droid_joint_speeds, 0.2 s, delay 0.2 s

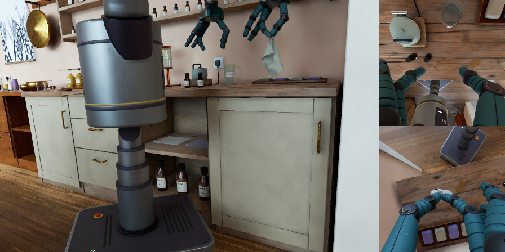R joints -16 70 20 42 -37 99 -87, 765 72 1184, -26 -17 -95, -53 85 -1, 0, tips 0 -16 233, 37 124 232, 0 10 234, -37 139 227. L joints -26 25 -51 114 0 42 114, 563 400 1157, 0 0 -100, 71 -71 0, 104, tips 0 68 232, 37 -160 210, 0 -65 234, -37 -164 207. Torso joints 242. Camera -14 -1203 992, 24 95 -20, 97 -25 -5

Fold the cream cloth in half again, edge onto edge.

[-0.03, -0.04, 0.01, 0.14, -0.09, -0.03, -0.28, 1.00, 0.000, 0.000, 0.000, 0.000, 0.000, 0.000, 0.000, 0.000, 0.000, 0.000, 0.000, 0.000, 0.03, -0.03, 0.02, 0.01, 0.02, -0.01, -0.05, 0.48, 0.000, 0.000, 0.000, 0.000, 0.000, 0.000, 0.000, 0.000, 0.000, 0.000, 0.000, 0.000, 0.000]
